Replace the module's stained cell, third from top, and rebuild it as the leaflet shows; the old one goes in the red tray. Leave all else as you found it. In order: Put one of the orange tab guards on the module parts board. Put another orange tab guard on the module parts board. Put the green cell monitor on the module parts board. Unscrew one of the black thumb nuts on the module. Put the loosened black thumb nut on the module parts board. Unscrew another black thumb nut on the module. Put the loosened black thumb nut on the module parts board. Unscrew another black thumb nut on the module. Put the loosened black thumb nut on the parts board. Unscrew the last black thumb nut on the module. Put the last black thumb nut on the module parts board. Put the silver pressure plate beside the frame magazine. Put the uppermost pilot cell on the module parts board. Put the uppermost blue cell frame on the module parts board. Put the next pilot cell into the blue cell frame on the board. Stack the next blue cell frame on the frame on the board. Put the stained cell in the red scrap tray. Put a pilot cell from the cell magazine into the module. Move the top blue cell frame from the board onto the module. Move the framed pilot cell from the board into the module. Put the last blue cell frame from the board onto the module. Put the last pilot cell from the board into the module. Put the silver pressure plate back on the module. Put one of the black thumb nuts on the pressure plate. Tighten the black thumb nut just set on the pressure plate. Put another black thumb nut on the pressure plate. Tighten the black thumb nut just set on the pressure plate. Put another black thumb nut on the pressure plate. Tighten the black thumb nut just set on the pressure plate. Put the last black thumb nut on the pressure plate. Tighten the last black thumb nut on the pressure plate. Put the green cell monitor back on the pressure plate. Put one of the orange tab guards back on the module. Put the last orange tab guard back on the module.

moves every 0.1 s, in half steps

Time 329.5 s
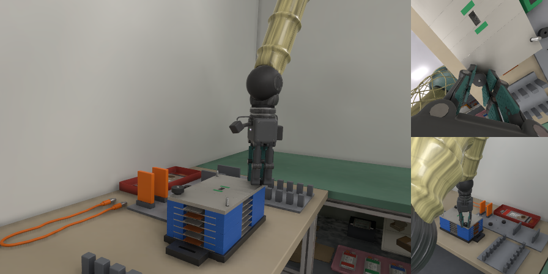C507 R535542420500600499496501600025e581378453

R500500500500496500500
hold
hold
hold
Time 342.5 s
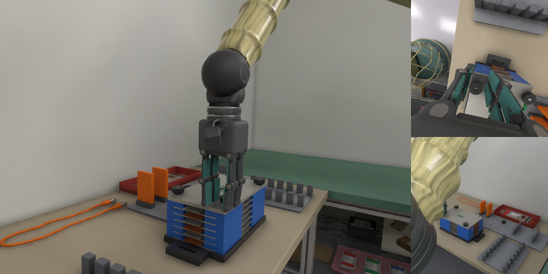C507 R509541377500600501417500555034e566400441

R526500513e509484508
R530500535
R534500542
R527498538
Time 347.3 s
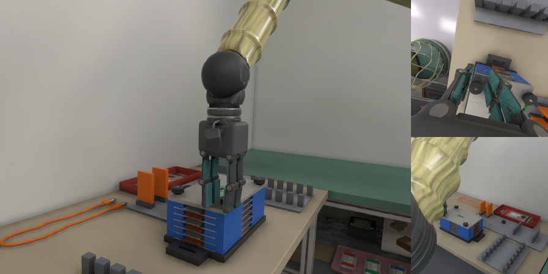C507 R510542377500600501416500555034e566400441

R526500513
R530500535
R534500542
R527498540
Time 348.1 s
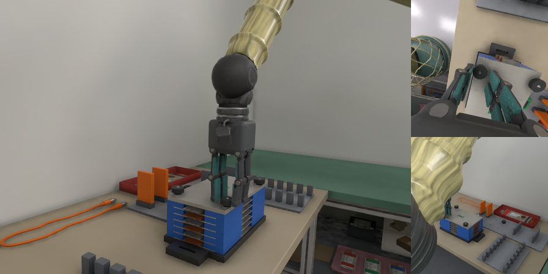C507 R513542384500600500416500555035e569397447

R485502474
R497500487500500502486
R503500495
hold
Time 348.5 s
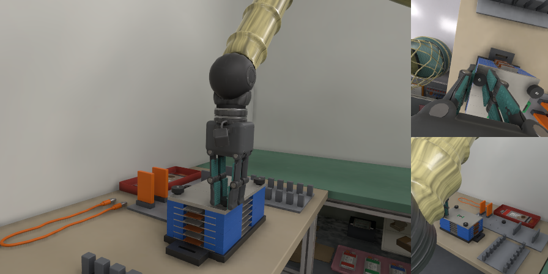C507 R513542381500600500416500555025e568398444

hold
hold
R500498500500500500495
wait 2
R500498500500546500500
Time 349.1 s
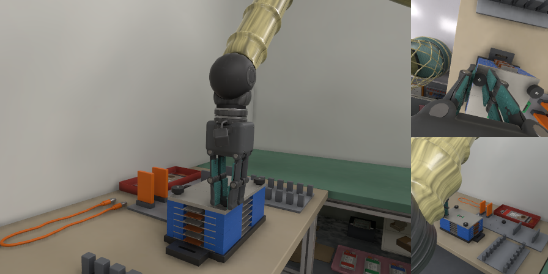C507 R512542381500600500416500555025e568398444

R500498500500592500500
R500498502502610500500e505464438
R500498502502606500500
R500498502502582500500
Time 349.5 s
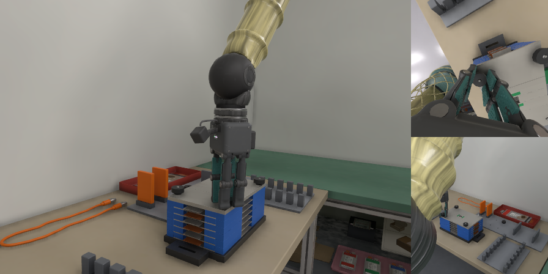C507 R512542381500600500465500594024e568391433

R500500500500474500500
hold
hold
hold
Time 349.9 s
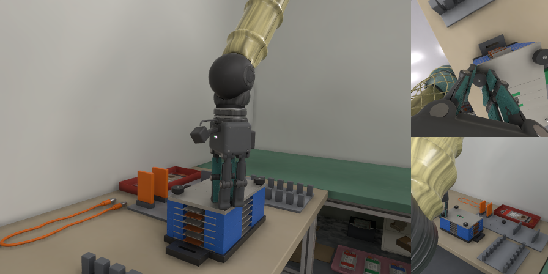C507 R512542381500600499464501593024e568392434

hold
R500500500500500500516
hold
hold
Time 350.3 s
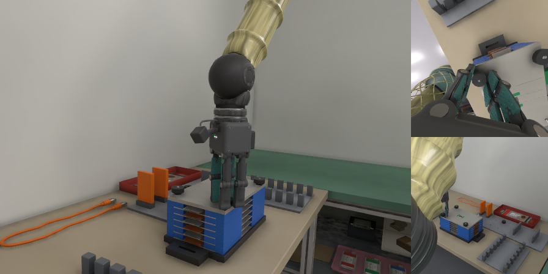C507 R512542381500600499464501593040e568392434

hold
R500496500
R500486500
R500474502500498500500e509486514
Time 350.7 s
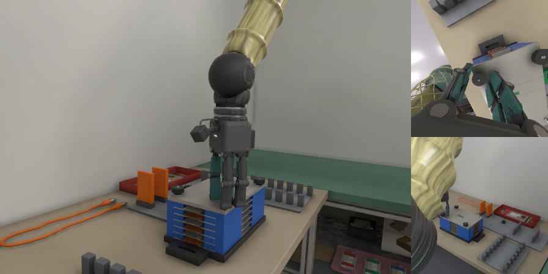C507 R512541381500600499464501593040e569391434

R499462506e514480521
R496460518500496500500e517480528
R493472535500494500500e513490535
R487486553500490500500e510502549
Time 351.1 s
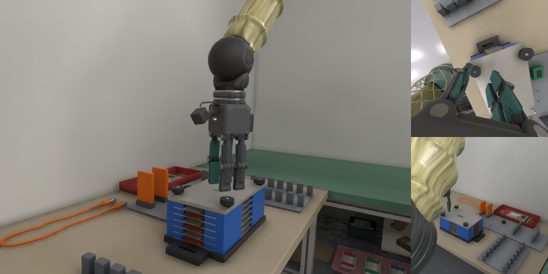C507 R511533385500600500461500592040e572387440

R479494575500486500500
R475498593500482500500
R473500603500480500500
R472500605500480498500e516528583
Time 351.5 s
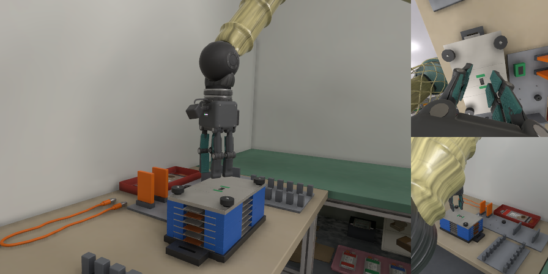C507 R506533404500600499449500586040e575391456

R473500603500480500500e518530581
R471500604502480500500e522528574
R472502605502480500500
R471504602500480500500
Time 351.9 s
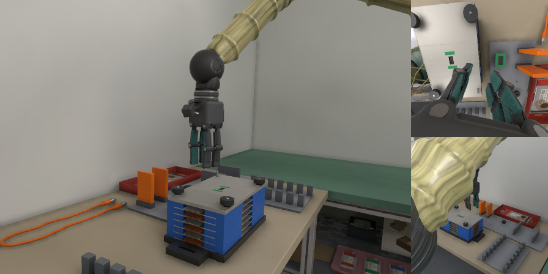C507 R500533427500600500437500577040e579397473

R472512598500480500500
R474524597502482500500
R475532593502482502500e509548547
R476542589502482502500e507556546
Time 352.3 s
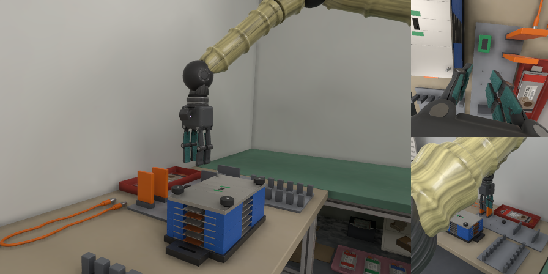C507 R494536446501600500427501569040e582407485

R478554587502484500500
R478560579500484500500
R480558569500486502500
R483552562502488502500
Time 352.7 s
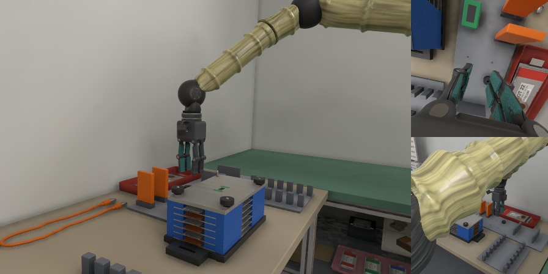C507 R488550467501600499419501558040e582420492

R488542549502490502500
R488532536502492500500
R491520523
R496512511
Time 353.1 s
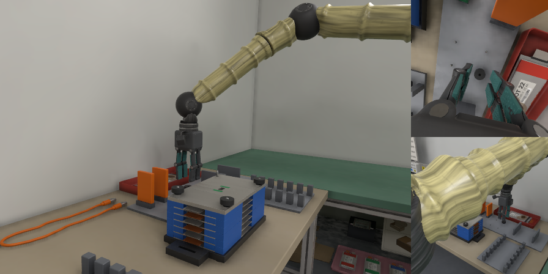C507 R486557476501600500415501553040e581428493

R499502504500498502500
hold
hold
hold
hold
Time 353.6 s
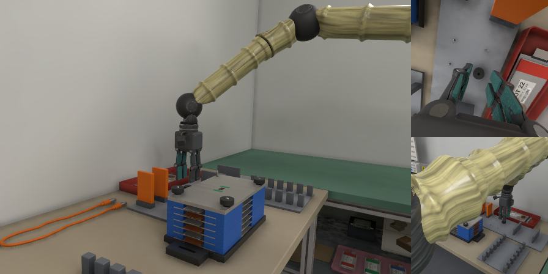C507 R486558477500600500415500552040e581429493

hold
hold
R502508500500502500500e498510502
R502520500e500516502
R502532498e496522499
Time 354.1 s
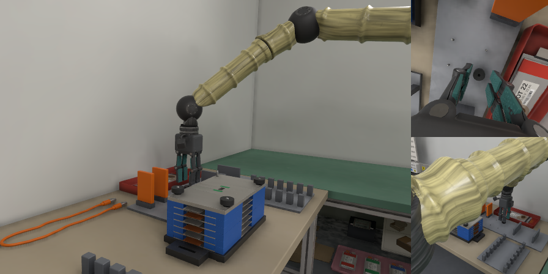C507 R486560477500600500415500553040e581431494

R500536498e491524494
R500530500e493518494
R500518498e495514497
R502508498e498506500
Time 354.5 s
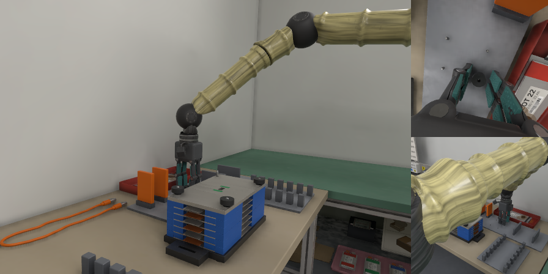C507 R486567477500600500415500553040e580435493

Re498502500
hold
R500498498502500500481
hold
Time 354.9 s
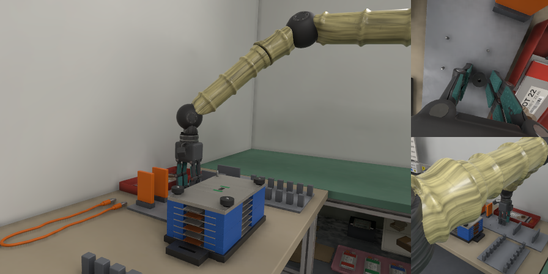C507 R486566477500600501415500553040e580435493

hold
hold
hold
hold
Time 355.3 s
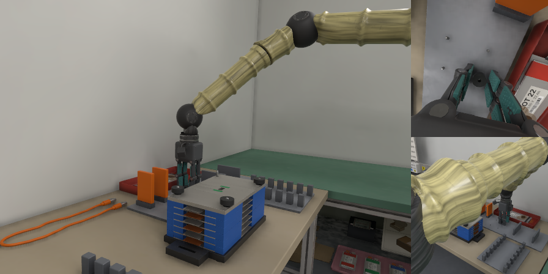C507 R486566477500600501415500553027e580434492

hold
hold
hold
R500500500500500500495
hold
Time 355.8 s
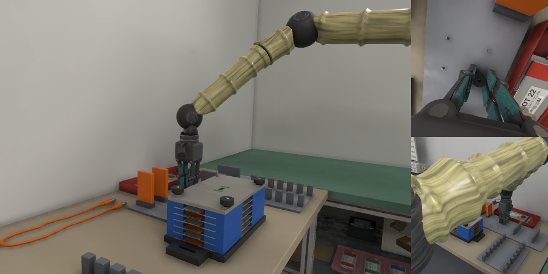C507 R486566477500600501415500553024e580435492

hold
R500488500
R500476498
R504462489500490500500
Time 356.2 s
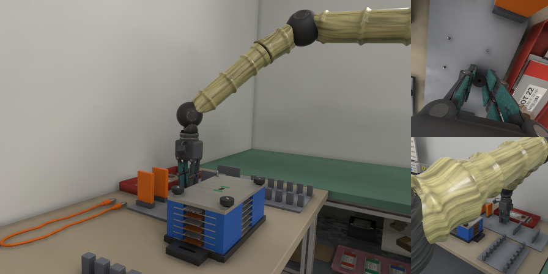C507 R486565477500600501415500553024e580433493

R510454480500478500500e514470511
R517440465500460500500e519462516
R526434452498444498500
R530426441498432498500
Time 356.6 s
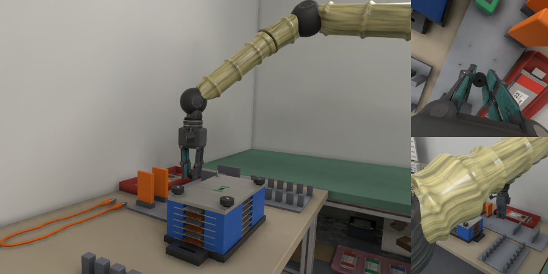C507 R490552470499600501404499527024e584424495

R536428434498426498500
R537428430500422498500e524456511
R537436430498420498500e522466511
R537452430498418498500e517476508
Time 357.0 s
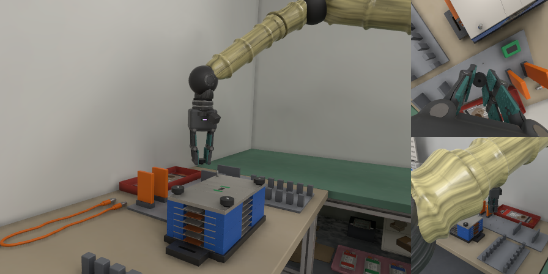C507 R498537455500600501405500469024e589413498

R534470432498420498500e509486504
R534490435498426498500e502496500
R530504443498436500500e496506499
R524510454498448500500e496508499
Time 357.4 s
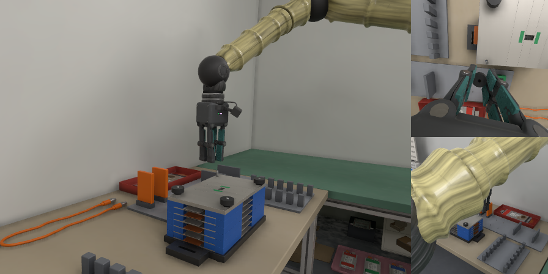C507 R505533441500600501436500423024e590412498

R519510465500460500500e495508497
R513506476500474500500
R508502483498484500500
R504500493498492500500
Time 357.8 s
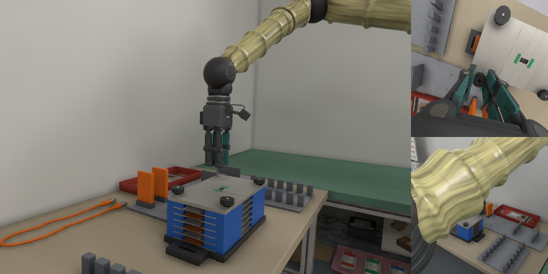C507 R508535436500600500455500411024e589413497

hold
R500500500
hold
hold
hold
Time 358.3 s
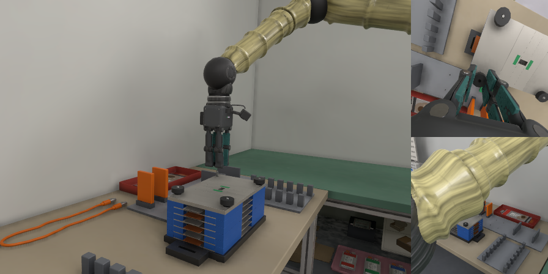C507 R509535435500600500456500410024e589413497

hold
R500500500502506500500
R500502500502512500500
R500504498500518500500
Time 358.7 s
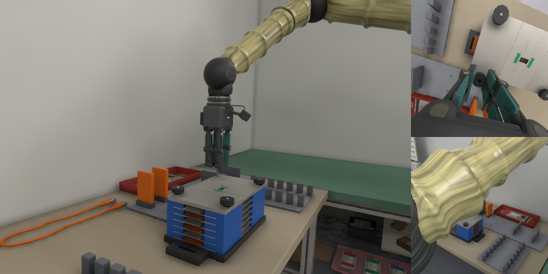C507 R509535436500600501452500412024e589412497

R500506498500524500500
R502510500500520500500
R502512500500512500500
R500514498500506500500
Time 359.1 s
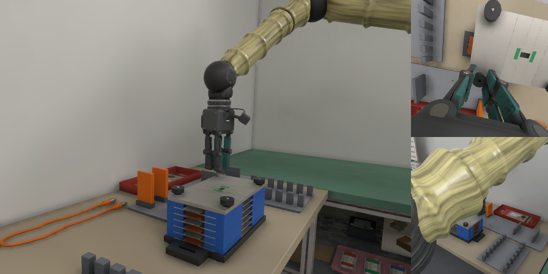C507 R509538436500600500440500420024e588412496

R500514498
hold
hold
hold
hold
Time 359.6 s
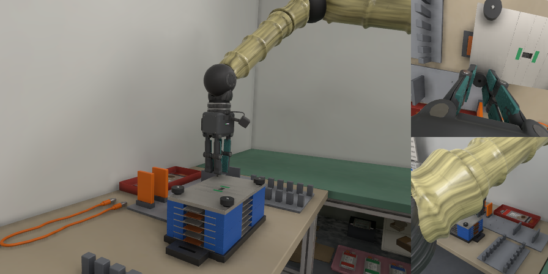C507 R509539436500600500439500421024e587413495

hold
R500504500
R500508500e499510504
R500508500
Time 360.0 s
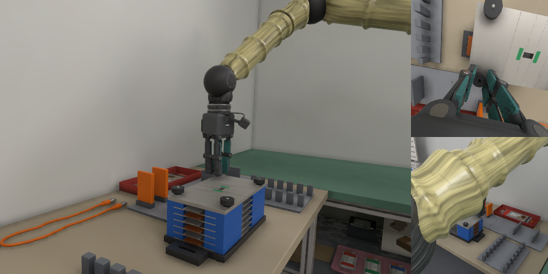C507 R509540436500600500439500421024e587414495

R500506500500508500500
R500504498500544500500
R498502498502584500500e491482482
R498500498502600500500
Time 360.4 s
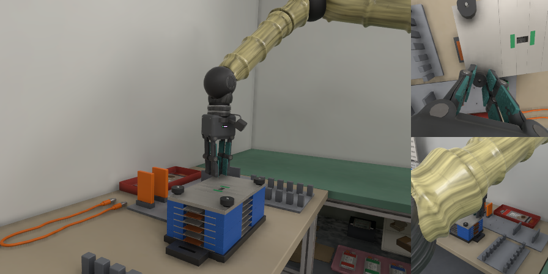C507 R509541436500600500412500453024e586412494

R498500500500604500500
R498500500502604500500e491470472
R498500500502604500500
R498500500502574500500
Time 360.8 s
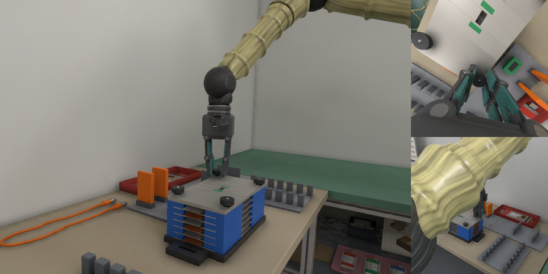C507 R509541436500600500402500520024e585406488

R498500500502530500500
hold
hold
R500500500500500500500
hold
